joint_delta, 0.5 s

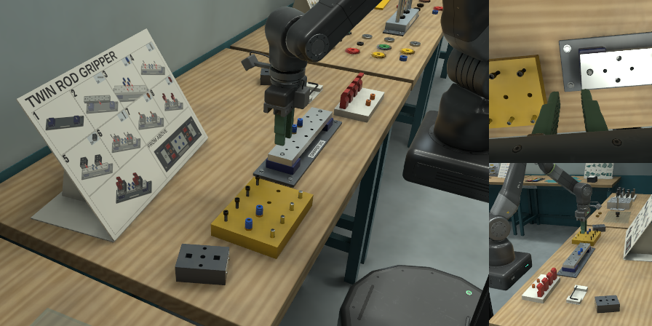R joints -52 36 92 0 52 52, 397 329 113, 0 -1 -100, 1 -100 1, 26. Torso joints 501. Base. Camera 53 1173 616, 39 -75 -53, -88 -47 1

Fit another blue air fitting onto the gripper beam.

R400603346504549598500 B500500500
